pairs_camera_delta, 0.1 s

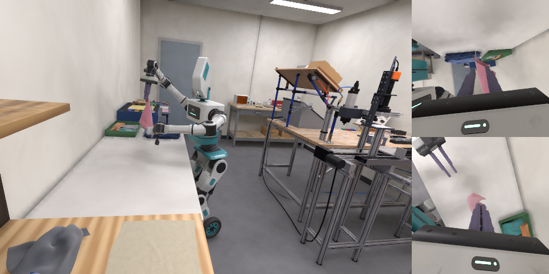R -466 -305 1610, -21 97 12, -94 -24 26, 3. L -382 -33 1505, -40 7 92, -92 4 -40, 30. Base. Camera 1455, 9 -95 -29

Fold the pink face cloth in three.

R: position x=+0 y=+1 z=+0 rotation rx=+1.6 ry=-8.4 rz=-1.3 grip=-3 | L: position x=-5 y=-1 z=+4 rotation rx=+0.4 ry=+1.0 rz=+0.4 | base forward=+0 left=+0 turn_left=+0.0
